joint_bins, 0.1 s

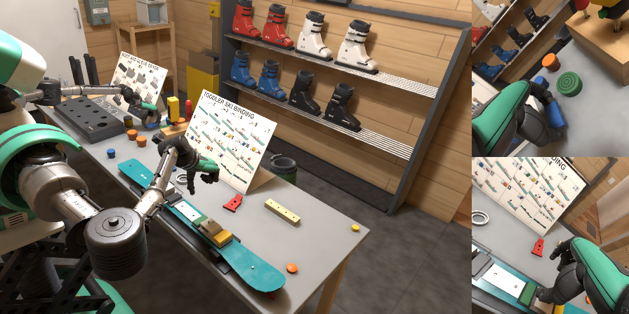R joints 84 93 -78 134 62 -61 49, 432 -301 177, 2 1 -100, 100 1 2, 40, tips 15 9 124, 15 84 125, 6 44 74, -10 40 66, -22 39 60. L joints 79 43 -84 46 88 -39 -7, 688 380 31, 0 2 -100, -99 15 0, 47, tips 15 -15 124, 23 -76 125, 6 -77 125, -9 -41 58, -21 -41 52. Torso joints 256. Base. Camera -91 -910 817, 62 56 -55, 69 -72 5

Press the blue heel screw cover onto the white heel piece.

128 128 128 128 128 128 128 105 128 128 128 128 128 128 128 128 128 128 128 128 128 128 128 134 136 127 144 120 122 141 85 128 128 128 128 128 128 128 128 128 127 127 127 128 128 128 128 128 128 128
